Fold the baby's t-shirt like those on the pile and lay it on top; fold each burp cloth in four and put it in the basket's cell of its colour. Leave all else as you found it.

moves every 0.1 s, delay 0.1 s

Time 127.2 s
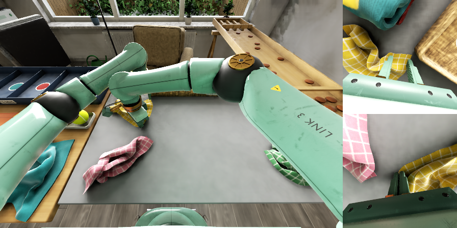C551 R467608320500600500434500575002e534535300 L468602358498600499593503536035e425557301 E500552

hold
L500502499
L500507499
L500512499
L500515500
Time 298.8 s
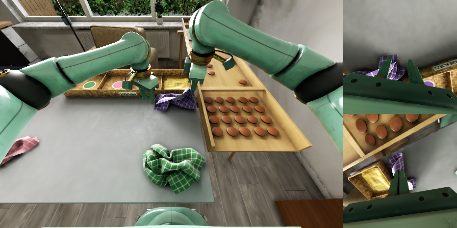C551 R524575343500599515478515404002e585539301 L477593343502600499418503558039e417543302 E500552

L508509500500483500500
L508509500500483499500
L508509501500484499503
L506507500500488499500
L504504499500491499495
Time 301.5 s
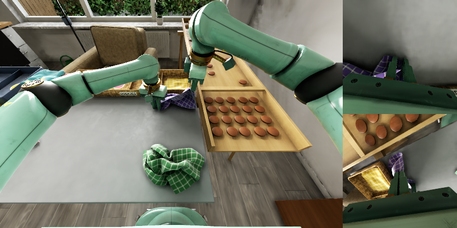C551 R524575343500599515478515404002e585539301 L484608346504600499403504525015e424550303 E500552

hold
L501503499499500499496
hold
L501503499500500500495
L501503499500500500500
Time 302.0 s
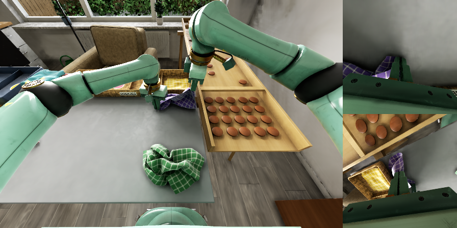C551 R524575343500599515478515404002e585539301 L485608346505600499403505525004e424551303 E500552

hold
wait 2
L501502499
hold
L500501499
hold
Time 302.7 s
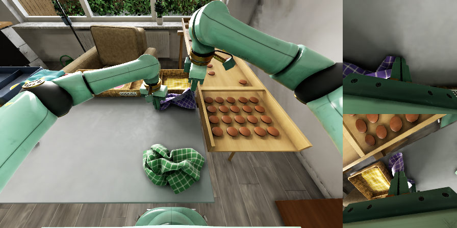C551 R524575343500599515478515404002e585539301 L485608346505600499403505526002e425551303 E500552

L500501499
hold
R500499500 L500500499e500504500
R500495501501499500500 L499492499501504500500
R500490501503498501500 L498483500503509501500
R500487501504497501500 L497477500504512502500
R500487501503497501500 L497477499503513502500
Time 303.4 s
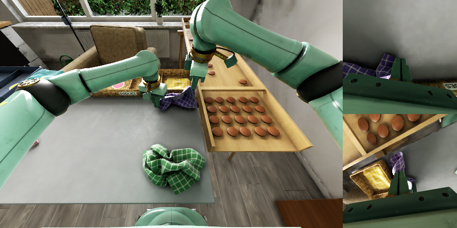C552 R524572343499598517479517404002e586538301 L484604346504600502406504534002e423550302 E500552

R500488502503497500500 L497477500503513501500
R500488502503497500500 L496477501503512501500
R500487501504497500500 L496476500504512502500
R500487501504497501500 L496476499504512502500
R500487501503498501500 L495476500505513502500
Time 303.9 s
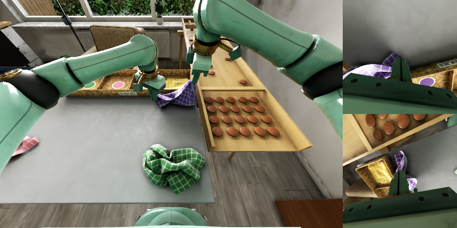C552 R524566345498597523484522404002e587536301 L482592346503600507416498554002e421544303 E500552

R500487501503498500500 L494477501505514502500
R500487501504498500500 L494477501506514502500
R500487501504498500500 L494477500506514502500
R500486501504498501500 L494477500506514502500
R500486501504498501500 L494476500506514502500
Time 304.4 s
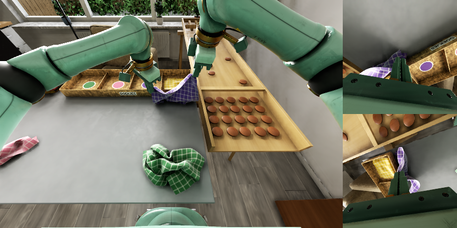C552 R524559345496596529488528405002e587533300 L479580346502599517432489572002e417538302 E500552

R501487501504498500500 L494476500506514502500
R501486501504498500500e500498500 L494475500506514502500
R500486502504498500500 L494475500506513502500
R499487502504498500500 L494476500506513502500
R500486502504498500500 L495475501506514502500
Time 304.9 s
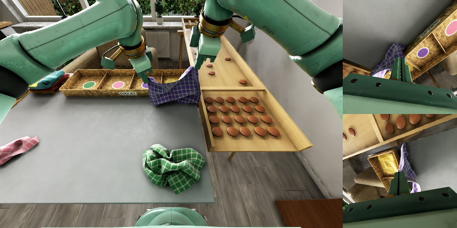C552 R524552347494593535491534407002e588531300 L476567346505596527452479585002e412534300 E500552

R500486501504498501500 L496474501506514502500
R500486501504498501500 L495474501506512503500
R500486501504499500500 L495473501507510503500
R500485501504499500500 L495473501507510503500e497493498
R500485502504499500500 L496473501507510504500e498494498
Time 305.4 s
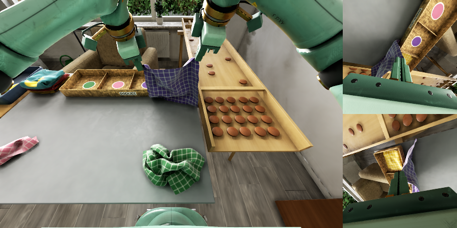C552 R524545347493591541493541409002e588528300 L473554347507593536473467590002e409529298 E500552

R501485502504499500500 L496473501507510504500
R501485502504499500500 L496471501507509504500
R500485502504499500500 L496471501506509503500
R500486502503499500500 L497472501506509503500
R500491501502500500500 L498483501504506502500
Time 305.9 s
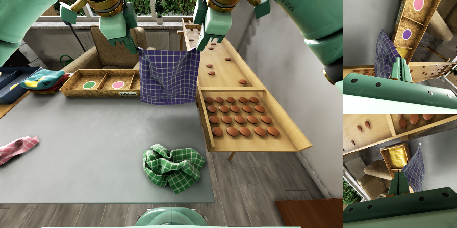C551 R524538349492588547495547412002e588525299 L471540348509589546491455589002e408525297 E500552

L499493500
hold
hold
R500499499
hold
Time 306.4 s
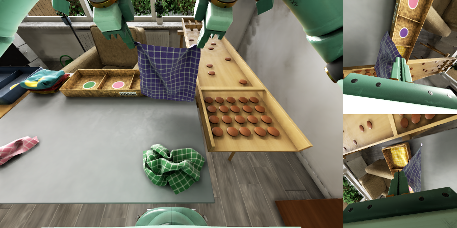C552 R525537349492587548495548412002e588524299 L470537348509588547495453588002e408523297 E500552

hold
hold
hold
hold
hold
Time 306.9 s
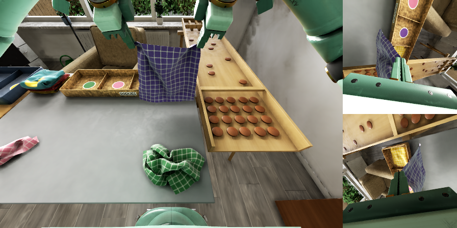C552 R525536349492587548495548412002e588524299 L470537348509588547495453588002e408523297 E500552

hold
hold
hold
hold
hold
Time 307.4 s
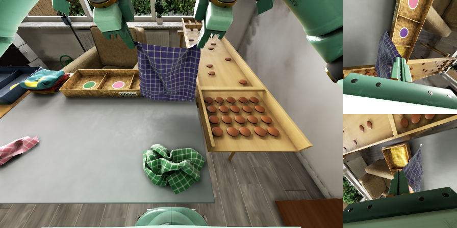C552 R525536349492587548495548412002e588524299 L470537348509588547495453588002e408523297 E500552

hold
B500506500
B500516500
B500528500
B500539500
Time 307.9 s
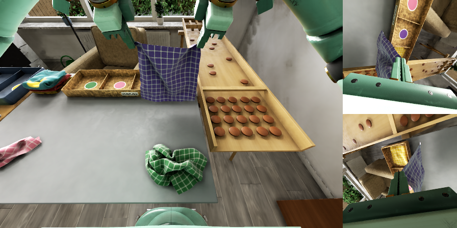C552 R524536349491587548495548412002e589524299 L470537348509588547495453588002e409523297 E500552

B500548499
B500556499
B500561499
B501564499
B501564499
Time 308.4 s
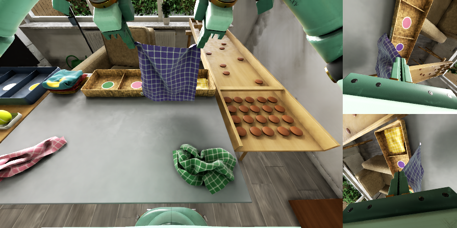C551 R525536349492587548495548412002e591524299 L470537348509588547495453588002e411523297 E500552

B500561499
B500556499
B500549500
B500539500
B500528500
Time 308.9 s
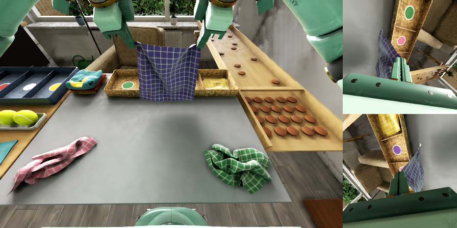C552 R525536349492587548495548412002e590524299 L470537348510588547494453588002e410523297 E500552

B500517500
hold
L502499499
hold
hold
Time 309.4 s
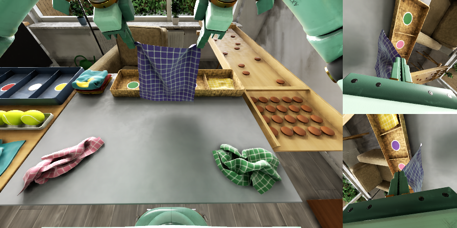C552 R525536349492587548495548412002e587524299 L470537348509588547495453588002e407523297 E500552

hold
hold
hold
hold
hold
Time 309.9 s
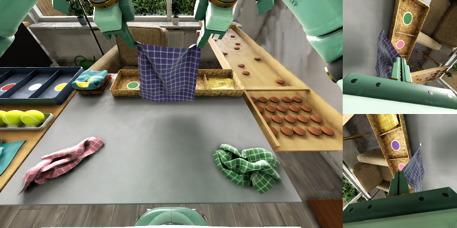C552 R525536349492587548495548412002e588524299 L470537348509588547495453588002e408523297 E500552

hold
hold
hold
hold
hold
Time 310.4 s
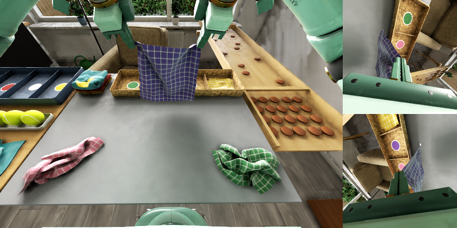C552 R525536349492587548495548412002e588524299 L470537348509588547495453588002e408523297 E500552

hold
hold
hold
hold
R501503502 L498503501
R502506504 L496506502
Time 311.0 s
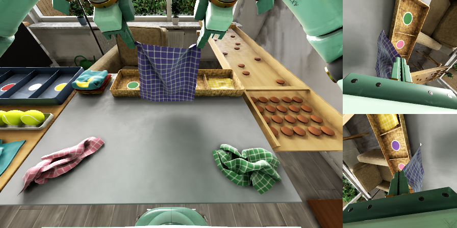C552 R525536349492587548495548412002e588524299 L470537348509588547495453588002e408523297 E500552

R502509504 L496509502
R502510503 L497510501
R502510501 L497510500501500500500
R501511500500499500500 L498510499
R500512497 L499512497499499500500
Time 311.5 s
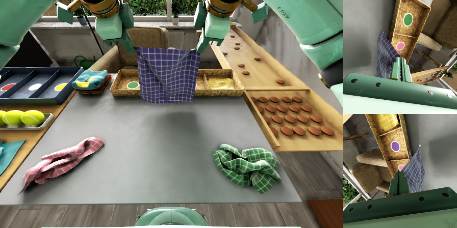C552 R526541351492587548495548412002e588528300 L469542349510587548494453588002e406527297 E500552

R500514493499499500500 L500514494498500500500
R501515489498500500500 L500515490498500500500
R501515486497500500500 L500515486498501500500
R500516483497500500500 L500515483497500500500
R500516482497499500500 L500516482497500500500
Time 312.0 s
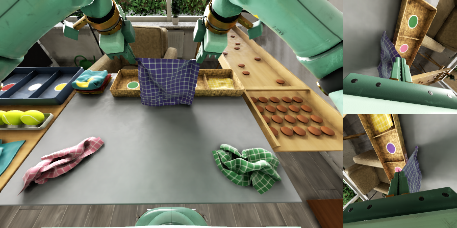C552 R526549348491589546495545411002e591532299 L468549346510588546494455589002e403531296 E500552

R500516481496499500500 L500516481496501500500
R500515480495500500500 L501515480495501500500
R500515477495500500500e505504498 L500515477494501500500
R500514475494499500500e507504497 L500514475494501500500
R500514474494499499500e506503497 L500514474494501500500
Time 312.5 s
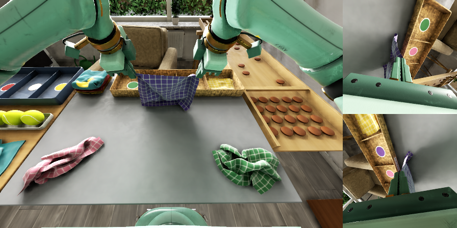C551 R526557337491591539496539408002e595534297 L469557336510592539495461592002e399533294 E500552

R501514473494499499500 L500514472494500500500
R501515473494499500500 L500515472494500501500
R501516473494500500500 L501515472494501500500e495505497
R500515474494500500500 L501515473494501500500e494507497
R500514474494499500500 L500515474494501500500
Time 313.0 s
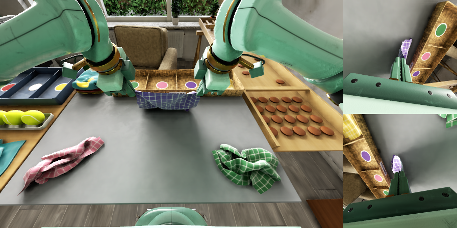C551 R526566324491595530497530405002e598536296 L468565322510595530496470595002e396534292 E500552

R500514475494499500500 L500514476494501500500
R501514477493499500500 L500514477493501500500
R500514478493499500500 L500514477493501500500
R500515478493499500500 L500514478493501500500
R500514478493499500500 L500515478493501500500
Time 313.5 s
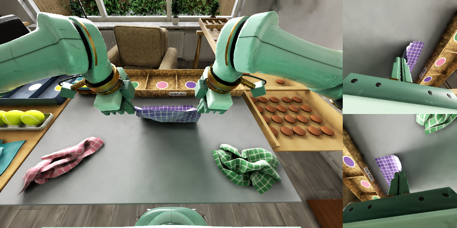C552 R526573312490598519498519402002e601538294 L468573310511598519497481598002e394537290 E500552

R500514478492499500500 L500515478492501500500
R500514478493499499500e500510500 L500514478492500500500
R500514478493500500500 L500513478493500500500
R499513478493500500500 L500513479493501500500
R500513479493499500500 L501512479493501500500
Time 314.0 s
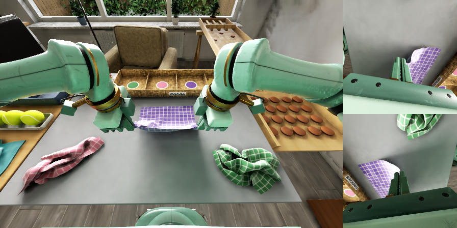C552 R526581300490599507499507400002e602542294 L468581298511599506498494600002e392540289 E500552

R500512479493499500500 L501512479493501500500
R500511479493499500500 L500512479493501500500e501511499
R500510480493499500500 L500511480493501500500
R500511480492499500500 L499511480493501500500
R500511480492499500500 L500510480493501500500
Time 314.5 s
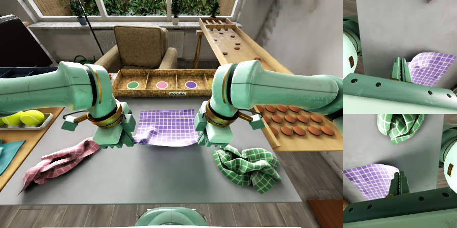C551 R526587290490599494501494400002e602546293 L468587288511599494500506600002e392544288 E500552

R500509481493499500500 L500509481493500500500
R500505488 L500505488495500500500
L500502495
R500500499
hold
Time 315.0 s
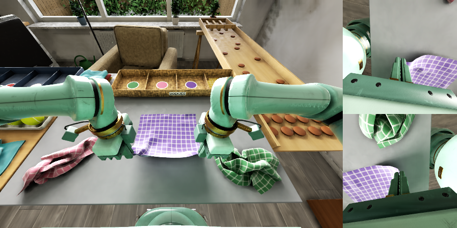C551 R526591283490598485502486401002e602550293 L468591281510598485500515599002e392547288 E500552

hold
hold
R500490508 L499490508
R500481516 L498482517
R501481520e499489502 L497482521
R501487521 L497487521
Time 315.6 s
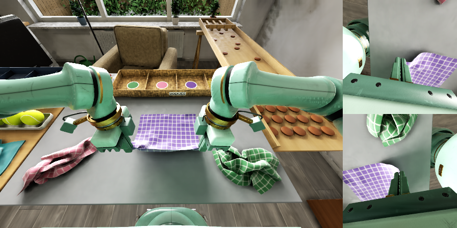C551 R526587287490598485502486401002e602546293 L468586286511598485500515599002e392544288 E500552

R500494523499500500500 L498493523499500500500
R500498525498500500500 L498498525
R501501526498500500500 L497500526498500500500
R501501527498500500500 L497501526498500500500
R501501527498500500500 L498501526498500500500
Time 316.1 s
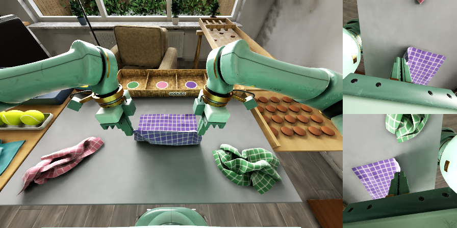C551 R526585300490598482502482402002e601545294 L467584298511598482500518598002e393542289 E500552

R501502527498500499500 L498502525498501500500
R500504526497500499500 L498504525497501500500e509506506
R500507526496500500500 L499507525496500500500e511508507
R501512526495499500500 L499512524495500501500e513510507
R501517526495499500500 L499516523495501501500e513510507
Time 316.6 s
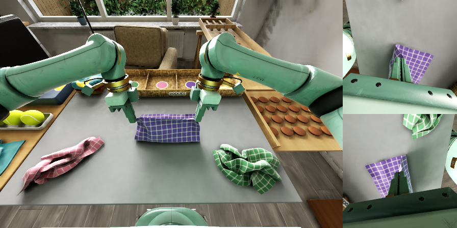C552 R526587314490596476503476403002e596546296 L466586312511596475501525597002e397544292 E500552

R501518524495500499500 L499519522495501500500
R501518523496500499500 L498519521496500500500
R501517521496499500500 L499518519496500500500
R500517518496499500500 L499517518496500500500
R500517516496500499500 L500516517496501500500
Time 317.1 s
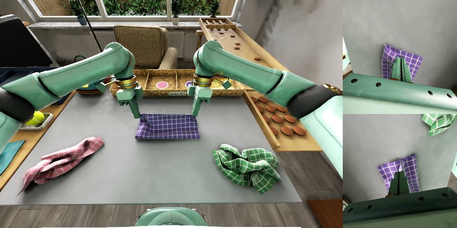C551 R526596326490594466504466406002e588551299 L466596323510594466502534594002e404550296 E500552

R501517515496500499500 L500516515496501501500
R501517514496500500500 L500517513496500501500
R501516511497499500500 L500516511496500500500
R500511507 L500510506
R501504502500500499500
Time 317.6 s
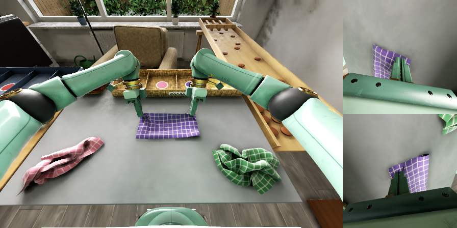C552 R526605333491591459505459409002e580555301 L466604330510590459503541591002e413554298 E500552

hold
hold
L499500500
R500499499500500500515 L499499500500500500514
R500498498500500500509 L499498499500500500509
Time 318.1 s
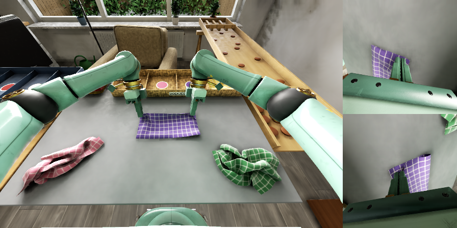C552 R526605333491591459504460409002e579555301 L466604331510591459503541591005e414554299 E500552

R500496497500500500515e500502499 L500496498500500500504
R500496497 L500496498
R500496501 L500496502
R500495509 L500495510
R499490517 L500490517
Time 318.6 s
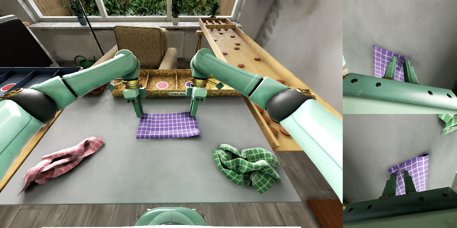C551 R526604334491591459504460409020e579556301 L466603332510591459503541591019e414554299 E500552

R500484520 L500484519
R500483516 L500483516
R500490508 L500490508
R500497502 L500497502
hold
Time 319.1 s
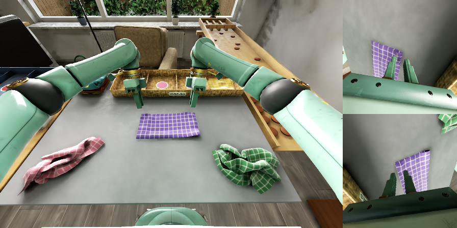C551 R526598341491591459504459409020e572550303 L466597339510591459503541591019e420549302 E500552

hold
R499495500502503499505 L498496499502500500505
R497490499503506497504 L495492500504500500506
R494484498505510496500 L491488501505499500500
R492481497506513495503 L490486500506499500503
R491481498507514495500 L489485500507499500500
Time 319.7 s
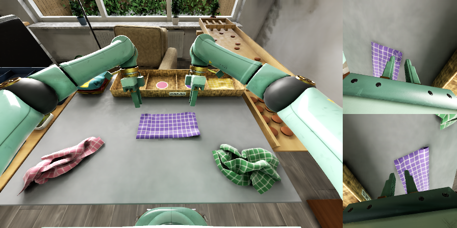C552 R525595341491593464495463407024e574548303 L464595339510592463502537593025e417547301 E500552

R490483498507513495504 L489485500507500500504
R489487497507513495500 L488487500506500500500
R488490496507514495500 L488488500507499500503
R487495495505515495500 L487489500507499500500
R485497494503515496504 L486490499506499500500
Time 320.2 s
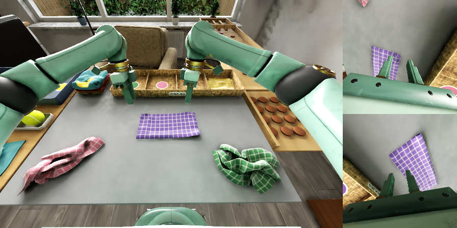C552 R520587340493597478469477408029e577542303 L458588339510596475501525597035e407545298 E500552

R483499494503515497500 L485492498505499499500
R481500493502516497500 L484492496504500499505
R480500493502516497500 L484492493503500499500
R478500492502516497504 L485493492503500499500
R477500491502516497500 L485494491503499499500
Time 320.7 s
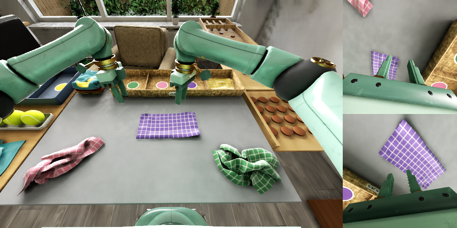C552 R511587337495599485443484419033e573538304 L450584338512598484501516599040e398543293 E500552

R476500490503516497500 L485494491503499499504e483503487
R475500490503516498500 L485494490503500499500
R475499490502515498504 L485495489503500499500
R475499491502515497500 L486495488502500499500
R474500490502516497500 L486496487502500499504
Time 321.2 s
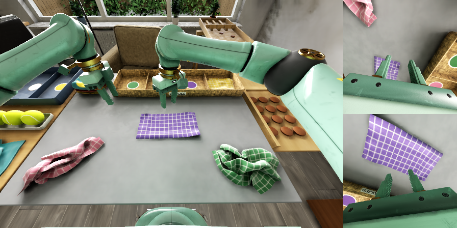C552 R498587332496599490421491439041e564534305 L442581333514599490500510600044e389544286 E500552

R475501490503516497500 L486497487502500499500
R475501489503516498503 L487497487503499499500
R475501489502516498500 L487497487502499499500
R476502490502516498500 L487497487502500499503
R476507489503515497500 L488497486502500499500
